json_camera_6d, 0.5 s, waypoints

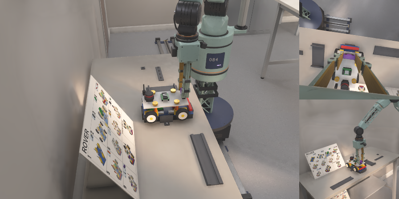R 152 -47 1204, 2 82 58, 11 57 -81, 51. Base. Camera 798, -3 -81 -58
{"arm": {"position": [0.152, -0.047, 1.204], "rotation": [0.994, -0.081, 0.079, 0.111, 0.571, -0.813], "gripper": 0.051}, "base": [0.000, 0.000, 0.000]}

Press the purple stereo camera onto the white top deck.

{"arm": {"position": [0.153, -0.039, 1.209], "rotation": [0.995, -0.079, 0.066, 0.099, 0.574, -0.813], "gripper": 0.039}, "base": [0.000, 0.000, 0.000]}
